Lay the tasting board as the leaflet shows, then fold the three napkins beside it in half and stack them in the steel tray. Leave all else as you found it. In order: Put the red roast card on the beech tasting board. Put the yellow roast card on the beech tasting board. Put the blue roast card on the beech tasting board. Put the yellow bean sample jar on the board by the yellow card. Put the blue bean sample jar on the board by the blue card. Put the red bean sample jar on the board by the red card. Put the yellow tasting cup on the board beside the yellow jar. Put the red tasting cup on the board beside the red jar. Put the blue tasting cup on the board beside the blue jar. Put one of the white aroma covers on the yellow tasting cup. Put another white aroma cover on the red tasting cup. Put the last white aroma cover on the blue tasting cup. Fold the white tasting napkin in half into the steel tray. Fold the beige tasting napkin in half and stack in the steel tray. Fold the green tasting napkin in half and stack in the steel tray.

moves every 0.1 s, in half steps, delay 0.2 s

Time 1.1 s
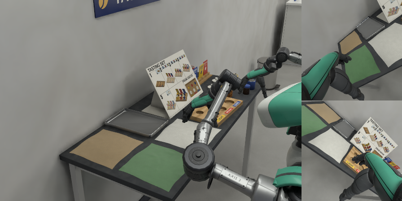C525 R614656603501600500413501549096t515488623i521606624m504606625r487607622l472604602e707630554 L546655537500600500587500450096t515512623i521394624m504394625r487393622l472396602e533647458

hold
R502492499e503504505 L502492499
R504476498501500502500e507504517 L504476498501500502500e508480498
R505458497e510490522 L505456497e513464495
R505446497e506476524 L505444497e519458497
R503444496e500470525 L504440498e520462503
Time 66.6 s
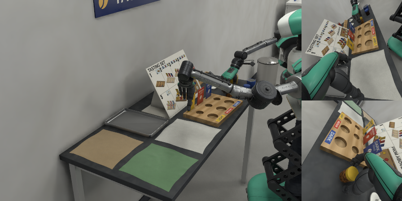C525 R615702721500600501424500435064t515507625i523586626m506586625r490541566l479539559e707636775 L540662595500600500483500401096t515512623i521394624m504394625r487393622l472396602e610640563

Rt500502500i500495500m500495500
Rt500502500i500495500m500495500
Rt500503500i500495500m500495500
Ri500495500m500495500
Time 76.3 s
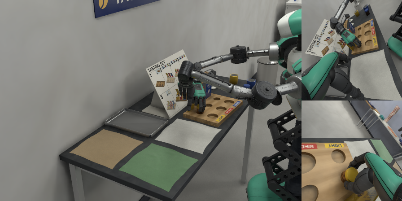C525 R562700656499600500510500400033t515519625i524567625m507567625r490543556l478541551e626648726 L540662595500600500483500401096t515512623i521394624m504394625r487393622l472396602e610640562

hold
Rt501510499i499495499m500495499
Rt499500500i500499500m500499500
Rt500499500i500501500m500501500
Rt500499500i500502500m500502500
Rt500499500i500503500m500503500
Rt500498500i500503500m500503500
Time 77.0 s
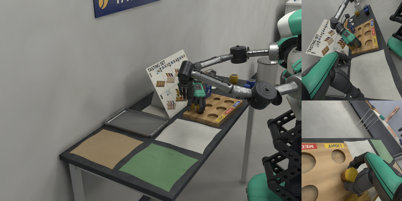C525 R562700656499600500510500400037t515517625i524568626m507568626r490543556l478541551e626647726 L540662595500600500483500401096t515512623i521394624m504394625r487393622l472396602e610640562

Rt500493500i500510500m500510500r500500503l500499502
Rt500489500i500515500m500515500r500499504l501498505
Rt500493500r500498507l500499504
Rt500498499
Rr500501503l500500502
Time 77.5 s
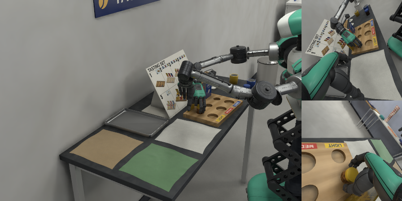C525 R562700656499600500510500400057t515509625i524581626m507581626r490542559l478540554e626648726 L540662595500600500483500401096t515512623i521394624m504394625r487393622l472396602e610640562

Rr500500502
Rt500501500r500500502
Rl500500502
hold
Rr500499501
Rl501500501
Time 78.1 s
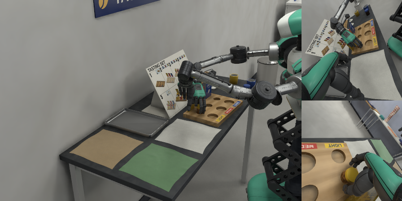C525 R562700656499600500510500400060t515509624i524585626m507585626r490541565l478540558e626648726 L540662595500600500483500401096t515512623i521394624m504394625r487393622l472396602e610640562

R502496499
R501490502
R501482502l500499501
R501472502
R503462501
R505456502
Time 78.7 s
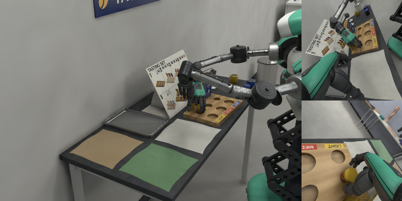C525 R562698656499600500510500400060t515509624i524585626m507585626r490540566l479539559e626647726 L540662595500600500483500401096t515512623i521394624m504394625r487393622l472396602e610640562

R522458504
R547468507
R568476513e527488563
R583482519e536488571
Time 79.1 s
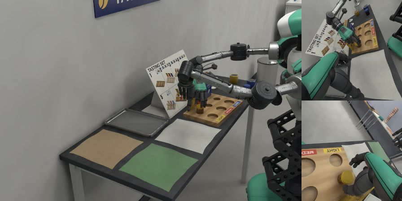C525 R564690657499600500510500400060t515509624i524585626m507585626r490540566l478539560e627644729 L540662595500600500483500401096t515512623i521394624m504394625r487393622l472396602e610640562

R587484526e541492571
R583486537e547496570
R574490549e552496567
R565496562
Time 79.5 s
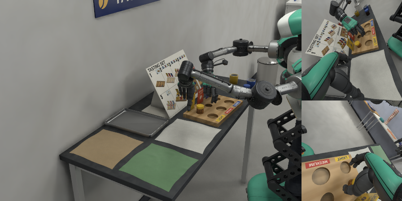C525 R580686660498600500510500400060t515510624i524585626m507585626r490540566l478539560e634642743 L540662595500600500483500401096t515512623i521394624m504394625r487393622l472396602e610640563

R562500569
R564502572
R564502572501500497500
R564500572
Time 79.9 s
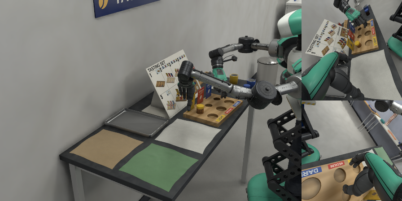C525 R594685672498600500510500400060t515510624i524585626m507585626r490540566l478539560e646641757 L540662595500600500483500401096t515512623i521394624m504394625r487393622l472396602e610640563

R564500572e582490547
R563498571
R563500571
R562502573
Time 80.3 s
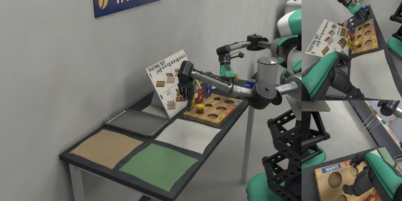C525 R608685687499600500509500400060t515510624i524585626m507585626r490540566l478539560e663641769 L540662595500600500483500401096t515512623i521394624m504394625r487393622l472396602e610640563

R565502574
R568504572
R568504572
R566504571499504498500
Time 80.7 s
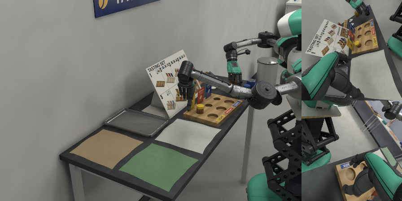C525 R621685702499600500509500400060t515510624i524585626m507585626r490540566l478539560e683639775 L540662595500600500483500401096t515512623i521394624m504394625r487393622l472396602e610640563

R563506571499508498500
R561510572502510499500
R556516565502508499500e589490479
R543524554501506497500e563496482
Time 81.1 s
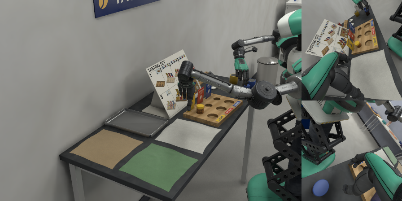C525 R634686717499600499507500400060t515510624i524585626m507585626r490540566l478539560e705635776 L540662595500600500483500401096t515512623i521394624m504394625r487393622l472396602e610640563

R527534538499506498500
R515546519
R506550506502500499500
R498542501
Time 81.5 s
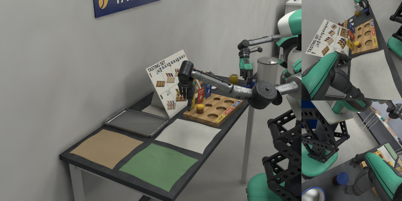C525 R644691728499600500501500400060t515510624i524585626m507585626r490540566l478539560e720633772 L541662595500600500483500401096t515512623i521394624m504394625r487393622l472396602e610640562

R495532503
R496522502
R500514500
hold
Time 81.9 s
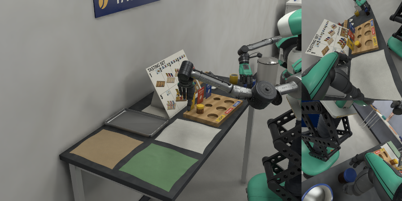C525 R644700729500600500501500400060t515510624i524585626m507585626r490540566l478539560e719633772 L540662595500600500483500401096t515512623i521394624m504394625r487393622l472396602e610640563

hold
hold
Rt500505500i500496499m500494499
hold
Rt500505500i500495500
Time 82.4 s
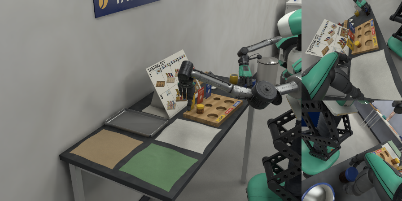C525 R644702729500600500501500400060t515510624i524585626m507585626r490540566l478539560e718633772 L540662595500600500483500401096t515512623i521394624m504394625r487393622l472396602e610640563

Rt500504500i500495500m500495500
Rt500504500i500495500m500496500
Rt500504500i500495500m500495500
Rt500504500i500496500m500495500
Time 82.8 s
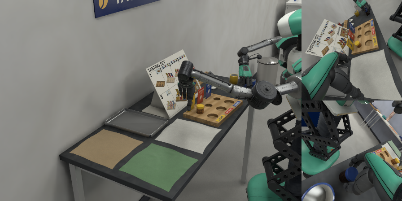C525 R644702729500600500501500400049t515515624i524579625m507578625r490540566l478539560e718633772 L540662595500600500483500401096t515512623i521394624m504394625r487393622l472396602e610640563

Rt500504500i500496500
Rt500504500i500496500m500496500
Rt500504500i500496500m500496500
Rt500499500i500496500m500495500
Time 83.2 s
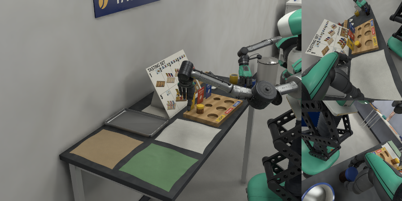C525 R644702729500600500501500400039t515519624i524574625m507572625r490540566l478539560e718633772 L540662595500600500483500401096t515512623i521394624m504394625r487393622l472396602e610640563

Ri500496500m500501500
Rt500505499i499499500m500499499l501500499
Rt501514498i499498500m499497499r500501498l501501498
Rt501518497i499496499m499493498r500500497l501501497
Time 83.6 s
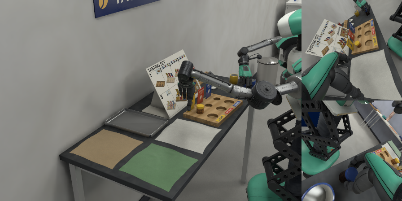C525 R644702729500600500501500400037t515518625i524569625m507570625r490540566l478539560e718633772 L540662595500600500483500401096t515512623i521394624m504394625r487393622l472396602e610640563

Rt501513498m500494499
Ri499493498m500493498r500500497l501500497
R500496500t501513498r500500497
R500492500m500493498l500500498
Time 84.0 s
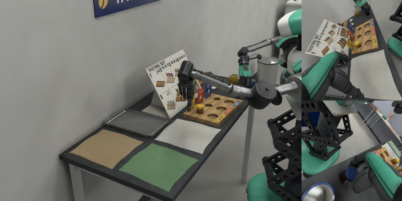C525 R644702729500600500501500400034t515522624i524571625m506570625r490540563l479540557e718633772 L540662595500600500483500401096t515512623i521394624m504394625r487393622l472396602e610640563

R499484498t501514497r500500497l500500498
R501474497m500493498l500500498
R504466498t501515497r500501497l500501498
R501460497l500501498
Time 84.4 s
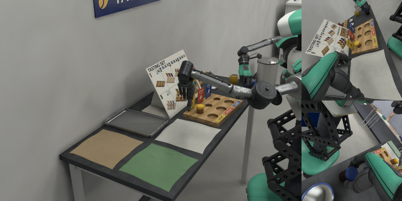C525 R644700729499600500501500400034t515521625i524570625m506570625r490540560l479540555e719633772 L540662595500600500483500401096t515512623i521394624m504394625r487393622l472396602e610640563

R494460492m500492498r500501498l500501498
R481468481t501516497i499493499r500501499
R467478468500498500500t501516496r500501499l500501499
R450490459500496500500
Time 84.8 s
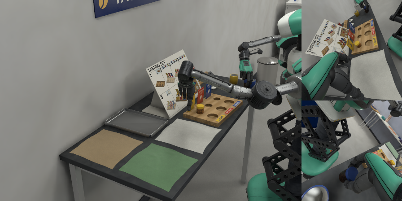C525 R644692728499600501501501400033t515522625i524570625m506570625r490541558l478541552e720633772 L540662595500600500483500401096t515512623i521394624m504394625r487393622l472396602e610640563

R439496449500494500500i499492498m499491497r500501499
R430500442498494501500t501516496r499501499
R429500440498494501500t501517496
R437500441r500501499
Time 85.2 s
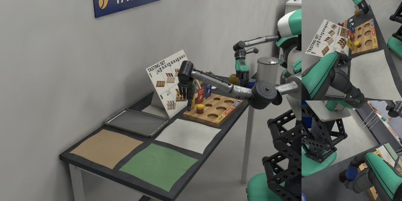C525 R634690720500600501504501400033t515522624i524570626m506570626r490542556l478542551e706635775 L540662595500600500483500401096t515512623i521394624m504394625r487393622l472396602e610640562

R438500445501496502500
R436498448501494502500
R431500456
R429502465e420506477
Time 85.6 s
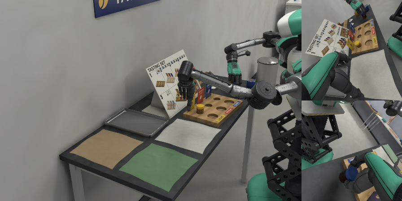C525 R620690708500600500507500400033t515522624i524570625m506570625r490543556l478542551e686640776 L540662595500600500483500401096t515512623i521394624m504394625r487393622l472396602e610640563

R430504476e434502479
R433504486
R442504493
R452502494
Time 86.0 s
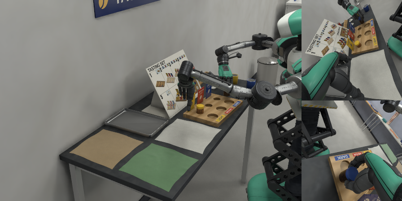C525 R605690700500600500509500400033t515522624i524570625m506570625r490543556l478542551e668642771 L540662595500600500483500401096t515512623i521394624m504394625r487393622l472396602e610640562

R466504496
R479512500
R490516503
R496514502
